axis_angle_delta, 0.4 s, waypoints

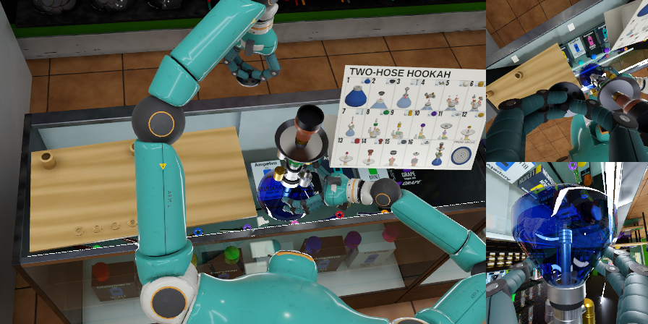R 409 31 83, 9 90 -42, -100 8 -2, 94, tips 0 -56 145, 12 61 146, -12 49 146. L 471 187 388, 1 0 -100, -12 -99 0, 2, tips 0 11 129, 12 -8 130, -12 -9 130. Base. Camera -257 95 1190, 54 6 -84, 22 -97 7

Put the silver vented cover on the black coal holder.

right position: -0.1 0.2 -0.5; rotation: -0.57 0.76 0.30 0.7; gripper: 7.9; thumb: 0.0 0.8 0.1; index: 0.0 -0.4 0.1; middle: 0.0 -0.5 0.0
left position: -3.7 -9.3 0.8; rotation: -0.87 0.49 -0.02 0.1; gripper: 0.0; thumb: 0.0 -0.3 -0.2; index: 0.0 0.5 -0.2; middle: 0.0 0.3 -0.2
base: 0.0 0.0 0.0
